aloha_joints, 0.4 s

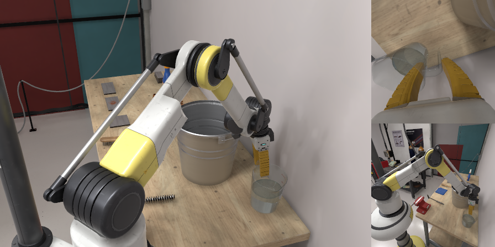R joints 9 62 138 -6 82 -134, 713 -133 139, 11 -13 -99, 81 58 2, 46. Torso joints 380. Camera -409 -411 999, 76 40 -51, 47 -88 1
[0.152, 1.082, 2.412, -0.110, 1.440, -2.336, 0.41, 0.380]

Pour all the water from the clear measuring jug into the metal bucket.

[0.145, 1.066, 2.312, -0.176, 1.542, -2.063, 0.33, 0.380]
